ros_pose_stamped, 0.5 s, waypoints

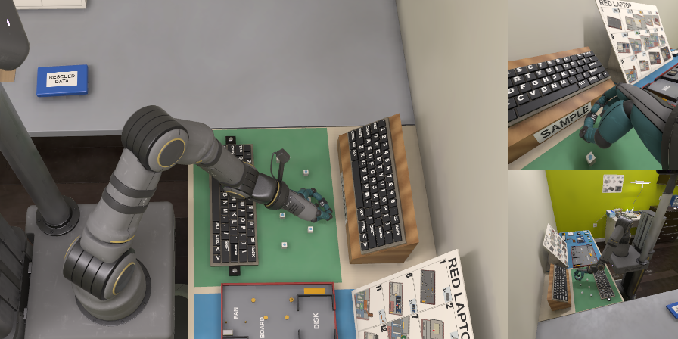R 503 190 53, 65 41 -64, 53 -85 0, 6, tips 15 25 90, 15 50 92, 6 37 57. Base. Camera 274 -389 1443, 5 43 -90, 100 -4 4
pose: {position: {x: 0.5028, y: 0.1897, z: 0.0529}, orientation: {x: -0.871, y: -0.252, z: -0.406, w: 0.116}}
gripper: {position: 0.0058}
thumb: {thumb_x: 0.0153, thumb_y: 0.0255, thumb_z: 0.0901}
index: {index_x: 0.0152, index_y: 0.0504, index_z: 0.0916}
middle: {middle_x: 0.0056, middle_y: 0.0372, middle_z: 0.0568}
base: {forward: 0.0000, left: 0.0000, turn_left: 0.000}

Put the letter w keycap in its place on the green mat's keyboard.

pose: {position: {x: 0.4755, y: 0.2299, z: 0.0543}, orientation: {x: -0.751, y: -0.511, z: -0.345, w: 0.235}}
gripper: {position: 0.0035}
thumb: {thumb_x: 0.0152, thumb_y: 0.0264, thumb_z: 0.0893}
index: {index_x: 0.0155, index_y: 0.0484, index_z: 0.0908}
middle: {middle_x: 0.0056, middle_y: 0.0372, middle_z: 0.0570}
